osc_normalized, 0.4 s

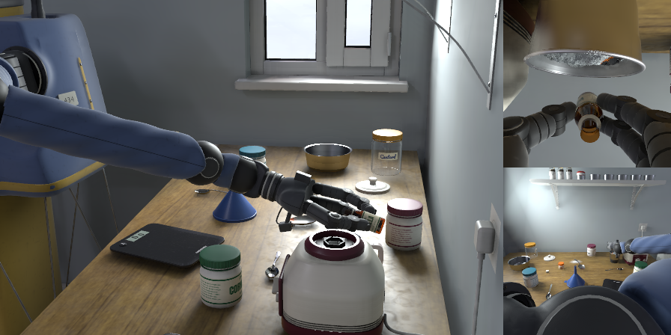R 1028 -384 133, 96 0 -28, 0 100 0, 22, tips 0 -24 176, 15 21 177, -15 21 178. Base. Camera 1187 -1564 618, -30 91 -30, 95 31 -2

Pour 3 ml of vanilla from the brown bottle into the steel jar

[0.017, -0.009, 0.044, -0.005, -0.297, 0.000, 0.91, 0.000, 0.000, 0.000, 0.000, 0.000, 0.000, 0.000, 0.000, 0.000, 0.000, 0.000, 0.000]
